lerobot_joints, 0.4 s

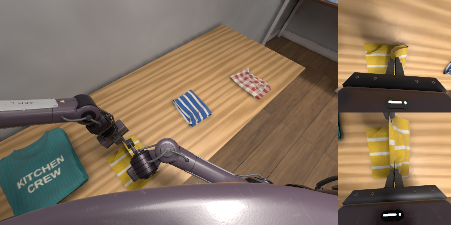R joints 9 9 -58 104 -57 -82 80, 296 87 927, 22 16 -96, 60 -80 0, 3. L joints 85 45 -123 105 -47 -13 2, 420 180 923, 9 -11 -99, 59 -79 14, 2. Torso joints 895. Base. Head -6 57. Camera 125 -5 1593, 54 -5 -84, -10 -100 0
{"right_j1.pos": 9.4, "right_j2.pos": 9.4, "right_j3.pos": -57.5, "right_j4.pos": 103.5, "right_j5.pos": -57.1, "right_j6.pos": -82.0, "right_j7.pos": 79.9, "right_grip.pos": 3, "left_j1.pos": 85.2, "left_j2.pos": 45.0, "left_j3.pos": -123.0, "left_j4.pos": 105.3, "left_j5.pos": -47.0, "left_j6.pos": -13.1, "left_j7.pos": 2.2, "left_grip.pos": 2, "t1.pos": 895.5, "forward.pos": 0.0, "left.pos": 0.0, "turn_left.pos": 0.0, "pan.pos": -5.7, "tilt.pos": 57.2}

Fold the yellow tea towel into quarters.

{"right_j1.pos": 16.5, "right_j2.pos": 9.0, "right_j3.pos": -71.0, "right_j4.pos": 98.0, "right_j5.pos": -47.6, "right_j6.pos": -77.5, "right_j7.pos": 83.7, "right_grip.pos": 4, "left_j1.pos": 80.4, "left_j2.pos": 50.9, "left_j3.pos": -123.5, "left_j4.pos": 105.7, "left_j5.pos": -42.5, "left_j6.pos": -15.8, "left_j7.pos": -5.0, "left_grip.pos": 0, "t1.pos": 895.1, "forward.pos": 0.0, "left.pos": 0.0, "turn_left.pos": 0.0, "pan.pos": -5.6, "tilt.pos": 57.2}
